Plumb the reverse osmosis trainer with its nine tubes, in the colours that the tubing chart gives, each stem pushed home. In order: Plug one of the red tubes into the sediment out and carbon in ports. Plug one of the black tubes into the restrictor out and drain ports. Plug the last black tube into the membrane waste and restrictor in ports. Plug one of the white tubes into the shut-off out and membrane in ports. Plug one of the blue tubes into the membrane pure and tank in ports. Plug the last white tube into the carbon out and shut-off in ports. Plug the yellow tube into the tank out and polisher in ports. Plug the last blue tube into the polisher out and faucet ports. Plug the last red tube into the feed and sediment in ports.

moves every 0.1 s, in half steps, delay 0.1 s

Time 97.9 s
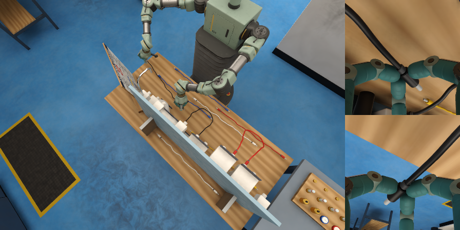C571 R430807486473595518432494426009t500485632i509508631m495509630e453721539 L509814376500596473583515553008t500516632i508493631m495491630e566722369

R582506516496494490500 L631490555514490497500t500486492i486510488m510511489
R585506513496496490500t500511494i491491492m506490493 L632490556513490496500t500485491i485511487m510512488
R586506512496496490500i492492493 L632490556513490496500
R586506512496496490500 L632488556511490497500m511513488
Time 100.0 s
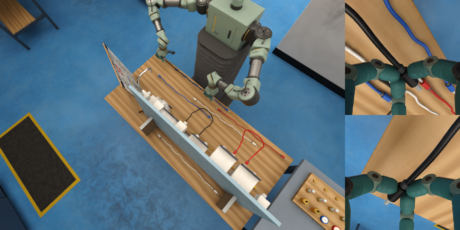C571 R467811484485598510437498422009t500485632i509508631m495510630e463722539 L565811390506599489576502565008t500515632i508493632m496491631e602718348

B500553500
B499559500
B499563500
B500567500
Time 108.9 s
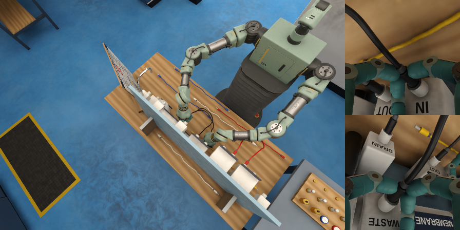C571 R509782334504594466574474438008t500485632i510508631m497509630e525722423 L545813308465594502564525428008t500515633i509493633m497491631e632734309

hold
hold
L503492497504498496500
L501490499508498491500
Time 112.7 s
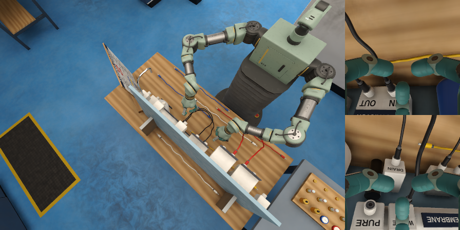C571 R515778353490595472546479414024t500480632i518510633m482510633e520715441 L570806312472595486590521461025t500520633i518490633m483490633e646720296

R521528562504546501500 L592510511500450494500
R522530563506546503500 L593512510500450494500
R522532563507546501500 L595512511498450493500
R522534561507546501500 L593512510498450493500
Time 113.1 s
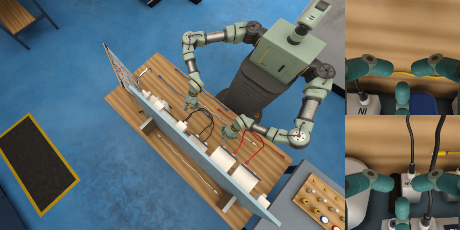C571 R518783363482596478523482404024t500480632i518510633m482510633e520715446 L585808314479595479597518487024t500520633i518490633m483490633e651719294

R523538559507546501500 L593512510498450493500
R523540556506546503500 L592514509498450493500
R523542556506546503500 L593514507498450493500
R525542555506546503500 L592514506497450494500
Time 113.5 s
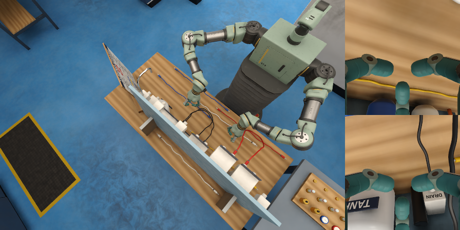C571 R521789372477596486499485401024t500480632i518510633m482510633e520716448 L599810315489596474598515513024t500520633i518490633m483490633e654719292

R528544552507548501500 L591512502497450494500
R528546552507548501500 L589512497497450494500
R528546549506548503500 L589510492497450494500
R528548549507548504500 L589508486498452493500
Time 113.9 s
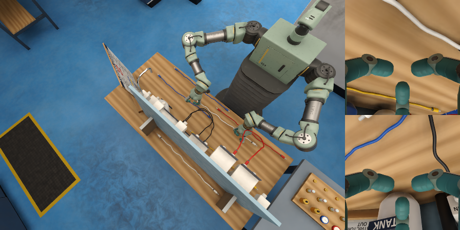C571 R525797381473596496473489404024t500480632i518510633m482510633e520719447 L613812314499596471591513539024t500520633i518490633m483490633e658720291

R529550548507548504500 L589506478498452493500
R529552548506548503500 L586500472500450494500
R529552548506546503500 L583496466500450494500
R529550548507546501500 L576490462503452494500
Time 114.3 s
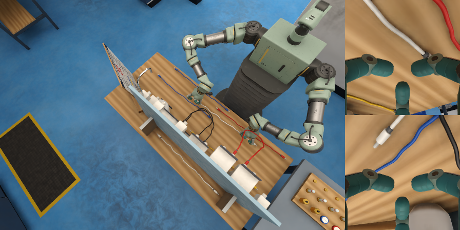C571 R529805388472596506450491414024t500480632i518510633m482510633e521722445 L627813310510595472578510562024t500520633i518490633m483490633e666718288

R526546545507542501500 L566486461503456494500
R519532532504530501500 L548488471503468497500
hold
L511494494501492499500
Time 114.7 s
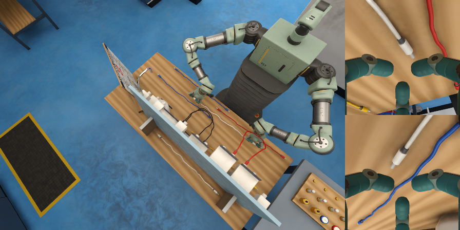C571 R532811394473595514435493424024t500480632i518510633m482510633e521725444 L636812305517596476565508576024t500520633i518490633m483490633e674716286

hold
R501498501500502500500
hold
hold
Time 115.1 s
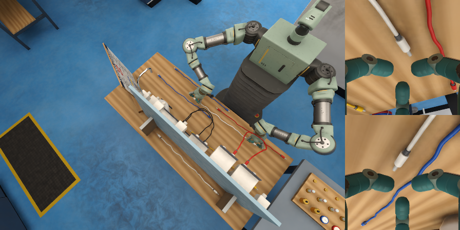C571 R533812394474595514434493425024t500480632i518510633m482510633e521725444 L636811305518595477564507577024t500520633i518490633m483490633e674716286

R501522501 L501522501500502500500
R503548500 L500548503500504500500
R504568501 L500568503e500568508
R504572501 L500572503500504500500e503576511
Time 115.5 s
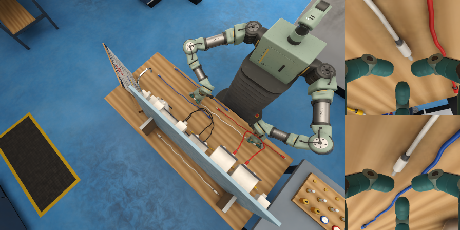C571 R533817394474595515434493425024t500480632i518510633m482510633e522729443 L636817305518595476565507576024t500520633i518490633m483490633e673720287

R503560503 L501560501e500562511
R503546503 L503546500499502501500
R501526501 L501526501
hold
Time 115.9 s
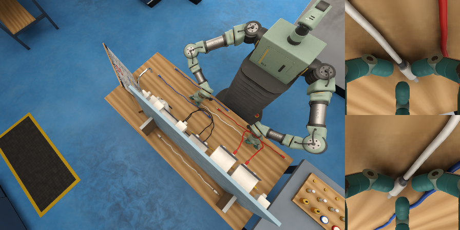C571 R533826394474595514434493425023t500480632i517510632m482510633e524735442 L636826304518595476566507575024t500520633i517490632m483490633e674728288

L501504501
Ri501500502 Li501500501
hold
Ri502500503
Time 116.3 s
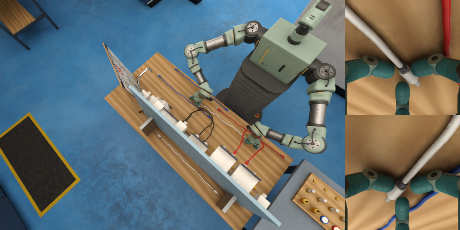C571 R533826394474595514434493425023t500480632i516510631m482510633e524735442 L635826305517595476566507575023t500520633i516490631m483490633e674729288

Li502500502
hold
Rt500504500i499499503m504498500 Lt500496500i499502502m504502500
Rt500505500i498498502 Lt500495500i498502502m505503500
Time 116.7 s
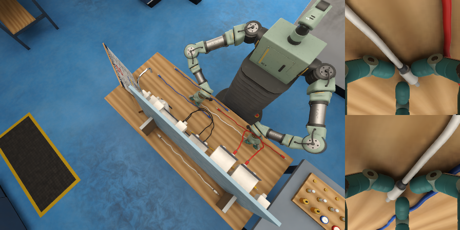C571 R533826394474596514434492425021t500481632i515509631m483510633e524735442 L635826304517596476566507575022t500519633i516490631m483490633e674729288

Ri497498501m505498500 Lt500495500i497502502
Rt500499500i500499501m500500499 Lt500501500i497502501m500500499
Rt500504497i496497497m506495495 Lt500498498i498502499m504503497
Rt500509494i490493493m512492491 Lt500492495i493505494m510507492
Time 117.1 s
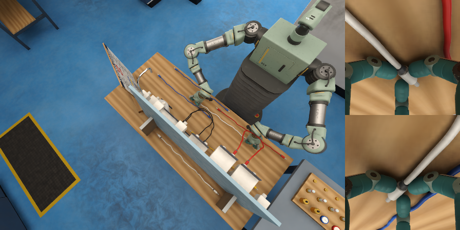C571 R533826394474595514434493425016t500483632i512508631m486509632e524735442 L635826304517596476566507575016t500518633i512492632m486491633e674729288

Rt500513491i486491488m516489486 Lt500487491i488508489m516511487
R501500504t500513492i487491490m515489488 Lt500486491i486509488m516511486
Rt500512493i490492492m509490491 Lt500488493i489508492m511510490
Rt500513493i488491491m509489491 Lt500491495i492506494m505509494
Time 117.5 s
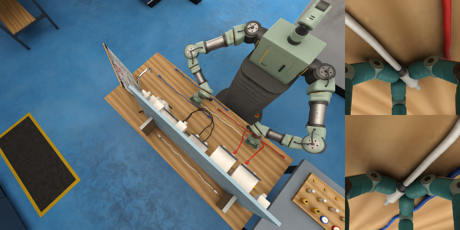C571 R533827394474595514434493425009t500484631i509507629m495509629e524735442 L635827305517595476566507575009t500515631i509493630m495491629e674729288

R500498503 L501496501
R500490503t500514492m509489490 L501490501t500490495i492507494m505509494
R500482503i487490490m510488490 L501480501
R500468503t500513493i489491491m508489491 L503468500
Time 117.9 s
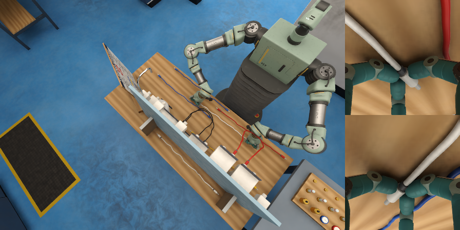C571 R533826394474595514434493425009t500485632i509507630m495509630e524735442 L635826305517595476566507575009t500515632i509492630m496491630e674728288

R500456503t500510495i491493494m505491494 L503456500
R499444501t500511494m506490493 L504446499
R499442501i490492492 L506442500
R499454501t500513493i488491491m508489491 L504454499t500488494i490508492m507511492
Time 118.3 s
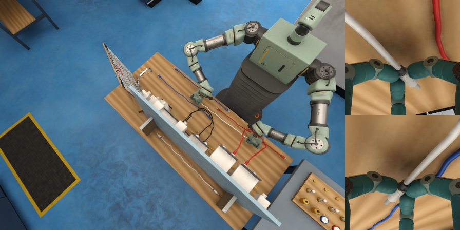C571 R533819394474595514434493425009t500485632i509507631m495509631e522730443 L636818304517595476566507575009t500515632i509492630m496491630e675723287

Rt500514492i487490489m510488489 Lt500487493i488509491m508511491
R500488503t500515491i486490488m511487488 Lt500486492i487510489m510512489
Lt500486491i486510488
Lm510513488
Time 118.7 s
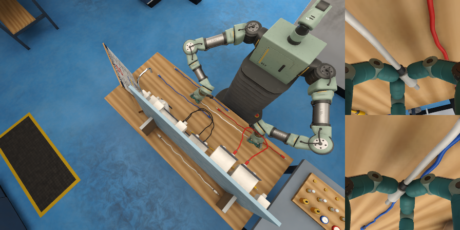C571 R533816394474595514434493425008t500486632i509507631m495509631e522728443 L636815304517595476566507575009t500515632i509492631m497490630e676721287

hold
R504496507 L504496504
R522488524500498500500 L512490514
R539476540500496500500 L523482531501502499500
R533452541499488499500 L538474556504512499500
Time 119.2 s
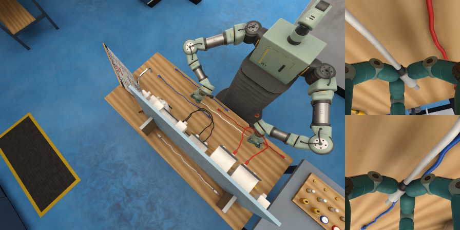C571 R534815396474595514434493425008t500486632i509507631m495509631e521727445 L637815305517595476566507575009t500515632i509492631m497490630e676720287

R514430522494476497500 L546470581510524496500
R484420490493466496500 L541468596513536493500t500489494i490508492m505511493
R464420462493460496500t500514492i487490489m509488489 L528464597517542488500i490508493
R455426440493458496500t500511494i490492492m506490492 L507452590518544487500
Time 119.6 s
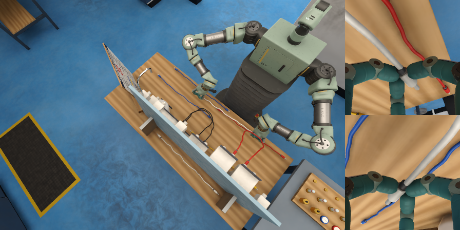C571 R536805398473596508444492418008t500486632i509507631m495509631e520721451 L643810317517596478575502566009t500515632i509492631m497490630e675719287

R455428429490458496500 L487438582520544483500
R464428420490458496500 L466420575520544483500
R471426416490456496500 L450406571518546484500
R480420408490454496500 L434400562514546491500t500487493i489509490m507511491
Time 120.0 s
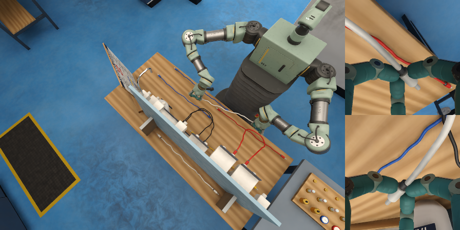C571 R529794387475597498464489407008t500486633i509507631m495510631e520716451 L641801330520596483588489546008t500515632i509492631m496491631e662711289

R487416407490452496500 L426400551510548498500t500488493i490508491m506511492e428428528
R497414405490454496500 L418410535506548508500t500489494i490508492m506511493e448438525
R504416409491454497500 L415422521502546516500e466450517
R511418411491456497500 L411436506499546521500e480464512
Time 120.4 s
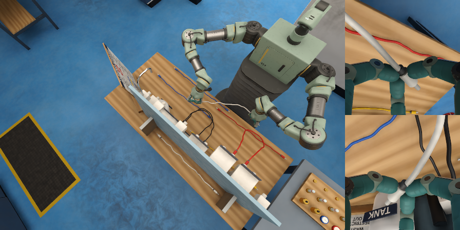C571 R526782372479597487488485402008t500486633i509507631m495510631e520711445 L629786338516597483597487521008t500515632i509492632m496491631e652699293

R516418412491456497500 L407450493496544524500e492484506
R521420412491456497500 L398464482498546525500
R526420411491456497500 L391474472499546524500
R531420408491456497500 L383484459500546520500
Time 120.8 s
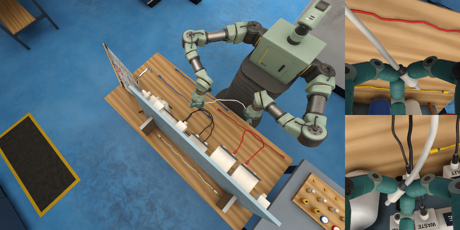C571 R528770358485597479511480403008t500486633i508507631m495510631e520707437 L613779337500598480600500496008t500515633i509492632m497491631e651698294

R535424406490456496500 L378492448503546517500
R537428408490456496500 L373500441504546513500t500488493m506511492
R537432410490456496500 L373506435506546511500t500487493i488509490m508512491
R536436412491456497500 L373510432507546510500t500486491i487510488m509513489
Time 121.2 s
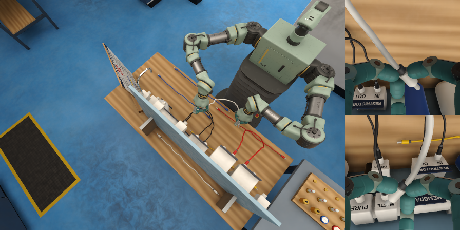C571 R533758343493596471534475409008t500486633i508507632m495510631e523704427 L592778329487598484596508472008t500515633i509492632m497491631e651705293

R534438413491454497500 L375514431507548510500t500485490i485511486m511514487
R531444413490454496500 L376514430506550508500
R527448412490454496500 L377514428504550507500
R519454409490456496500 L377512428503546508500
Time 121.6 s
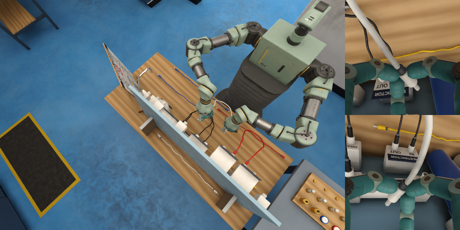C571 R538749329502594467554471421008t500486633i508507632m495510631e527702416 L572780319480598492585513449008t500514633i509493632m497491631e647715295

R509460408491460497500 L383510431502542507500
R496472421494470497500 L404506441502530507500
R488482438496482499500t500512493i489491491m507489491 L429504453501520504500
R488490463t500514492i488490490m509488490 L459500471500510503500
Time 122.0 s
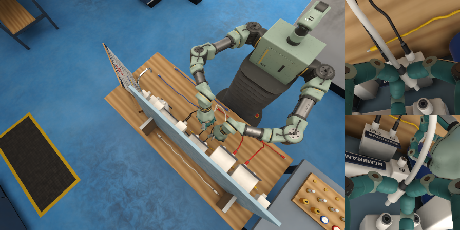C571 R539743314512593465569467435008t500486633i508507631m495510631e533702404 L554782308477597499572516432008t500514632i509493632m497491631e637720302

Rt500512493i490492491m506489492
Lt500486491i487510488m509513489
Rm507489492 Lt500488493i490508491m506511492
L501496501499500501500
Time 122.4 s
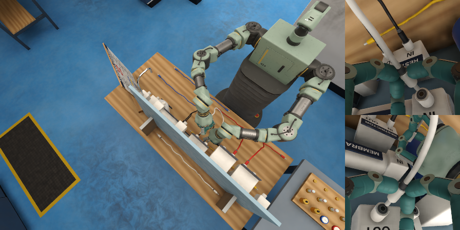C571 R537743311512593464570466437008t500486633i508507632m495510631e535702401 L550782306476597500570517430008t500514633i509493632m497491631e635721303

hold
R503498500
hold
R497498494501500499500 L496496496
R490496490503500497500 L493496490499498501500
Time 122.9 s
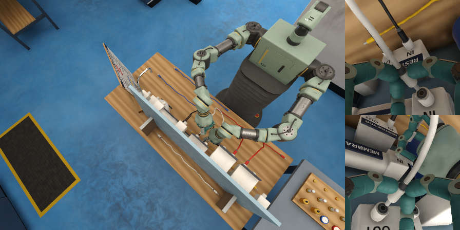C571 R537743311512593464570466437008t500486633i508507632m495510631e535703401 L550782305476597499569517430008t500514633i509493632m497491631e635721303

R489496489 L490496490
R491496489 L493496490
R494498492 L493496490
R494498492 L493496493
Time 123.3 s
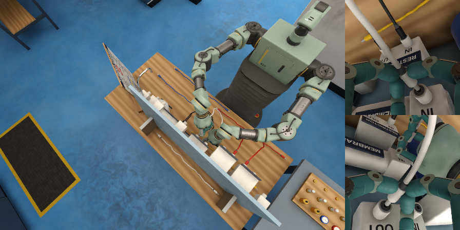C571 R535743309514593465570466437008t500486633i508507632m495510631e537702398 L548782304475597499570517431008t500514633i509493632m497491631e634721304

L494496494
hold
hold
hold
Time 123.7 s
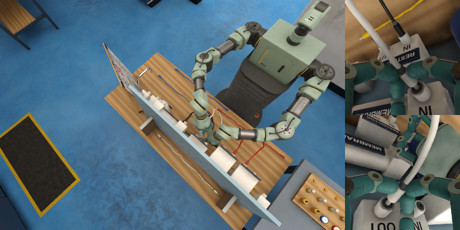C571 R535743308513593465570466437008t500486633i508507632m496510631e538702397 L547782303475597499570517431008t500514633i509493632m497491631e633721305

hold
Li489509490m507512491
Rt500513492i488491490m508488490 Lt500486492i487510489m508512490
R499496499t500515491i486489487m510487488 L500498497t500485490i485511486m511514487
R494498494t500515490i485489486m511487487 L496498493
R490496490 L493498490
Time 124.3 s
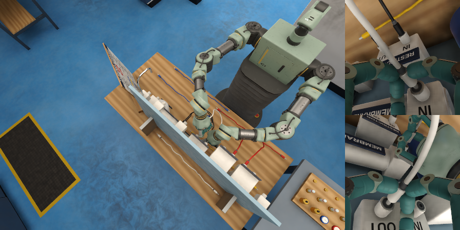C571 R534743307513593465570466437008t500486633i508507632m496510631e538702396 L547782302475597499570517431008t500514633i509493632m497491631e632721305

R489498489 L490496487
R490498487497500503500 L490498487499500501500
R490498490494502506500 L490496490494498506500
R489498489490504510500 L490498490487498510500
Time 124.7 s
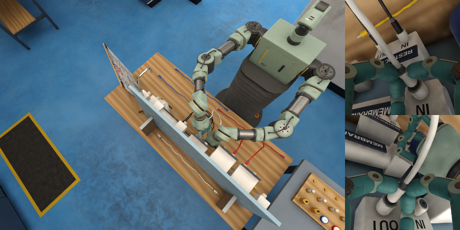C571 R533743306513593465570466437008t500486633i509507632m496510631e540702394 L546782301475597498570517431008t500514633i509493632m498491631e631721307

R487498487489506511500 L490498487485496513500
R489498489 L490498487
R491496492497502503500 L493496490497500503500
R491496492501500499500
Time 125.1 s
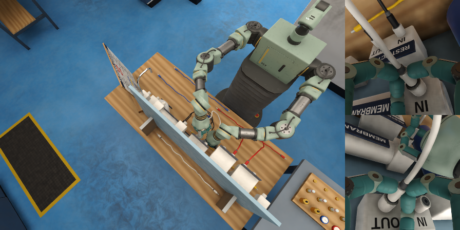C571 R532743305508592461570467437008t500486633i509507632m497509631e538703396 L545782300470595492570516431008t500515633i510493632m498491631e632722306

L494496492503502497500
R494496494 L497496494
R499496499 L501496499
R501498501e496496504 L503496503
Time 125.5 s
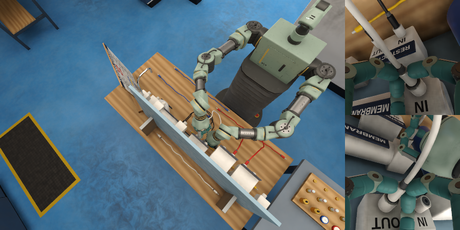C571 R532743305509592462570467436008t500486633i509507632m497509631e539703395 L545782300471596494570516430008t500515633i510493632m498491631e632722306

Re497496503
hold
hold
hold
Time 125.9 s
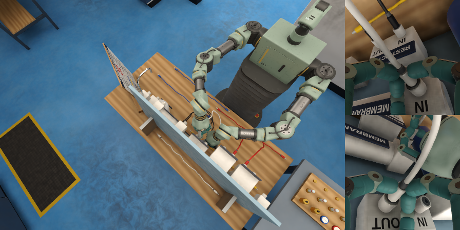C571 R532743305509592462570467436008t500486633i509507632m497510631e538702396 L545782300471596494570516430008t500515633i509493632m498491631e632721305

Rm510488487 Lt500484490m510512487
Rt500511493i490492491m505491492 Lt500489493i490508491m506509491
Rt500502497i500498497m495497498 Lt500498497i500502497m495503497
Rt500495499i507502500m488501501 Lt500505499i507498500m487499501
Rt500494500i509503501m486502502 Lt500505500i509497501m486498502
R500496500t500495501i510503502m484502503 L503498500t500505500i509497502m486499502
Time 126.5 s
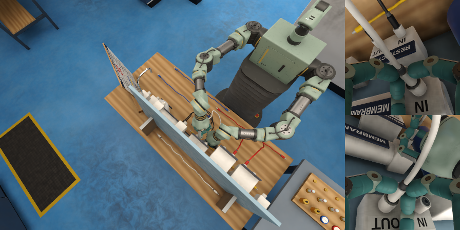C571 R533743305509592461570467437012t500483632i511508631m495510630e538703397 L545782300471596493570516430014t500518632i512492631m491491631e633721305

Ri506502502m483502504 Lt500502500i505498501m493499501
R496494499501500499500t500500501i501500501m484503504 Li501500500m495500501
Rt500501500m484502503 L503498497t500499500
R494486500m484502503 L504492499m497501501
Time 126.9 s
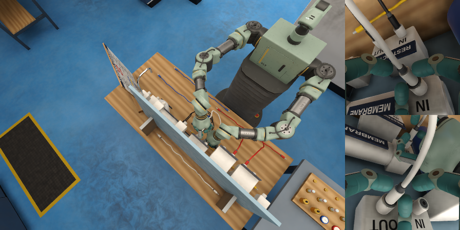C571 R533743306509592461571467438022t500479633i518510633m488510631e537703397 L545782301471595493570516430025t500521632i518490633m483489632e633721305

R493478504m483501503 L507486501i499500500
R495466511m483501503 L513474504m497502501
R497460523503506497500 L521464510500498500500
R501462548504514499500m486500502 L544456515500490500500m500501500
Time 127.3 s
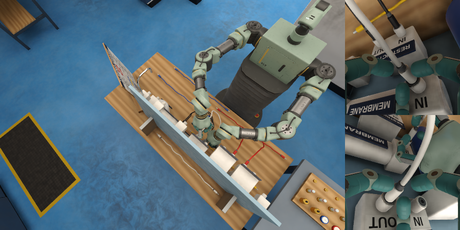C571 R533741307509592461571467438025t500480633i517510633m481511633e536701399 L546779301471596493570516430025t500520632i517490632m481490633e634719304

R504474573507524498500m490500501 L568458519499480499500m502500500
R508500592508534500500m501500500 L587470517497470497500
R508520597508542500500m510499499 L594486513496462496500
R503542595508548500500m512499499 L592504509496458496500
